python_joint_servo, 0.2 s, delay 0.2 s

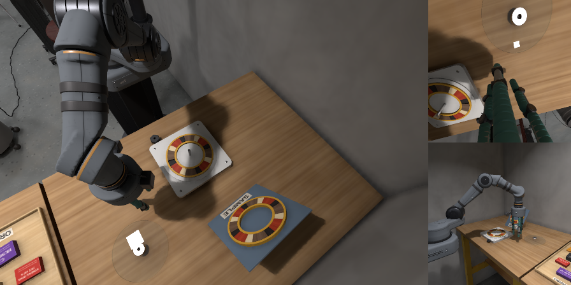R joints -26 58 38 81 -19 72 -79, 559 -157 65, 0 1 -100, 44 -90 -1, 46. Torso joints 721. Base. Camera 786 -79 681, -37 28 -89, 57 82 2
arm.servo_j([-0.448, 1.015, 0.661, 1.422, -0.340, 1.253, -1.378])
arm.gripper.move(0.046)
torso.move(0.721)
base.move(0.000, 0.000, 0.000)

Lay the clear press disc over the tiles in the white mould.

arm.servo_j([-0.097, 0.591, 0.867, 1.016, -0.427, 1.489, -1.834])
